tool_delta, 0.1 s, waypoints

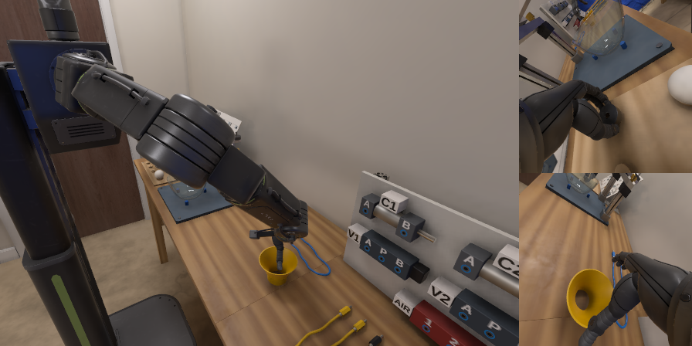R 56 494 536, 0 100 1, -4 -1 100, 81, tips 13 -30 91, 18 108 91, 3 109 93, -10 109 89, -25 104 71. L -377 568 1180, 0 100 0, -74 0 68, 31, tips 13 -17 104, 20 -61 105, 5 -60 105, -8 -34 54, -18 -33 48. Base. Camera 590, 1 44 90, 100 -2 0

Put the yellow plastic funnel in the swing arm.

R500501511t500500501i500500500m500500500r500500500l500500500 L500501499500501499486t502479494i499512498m500513496r500500498l500500500 B499500500
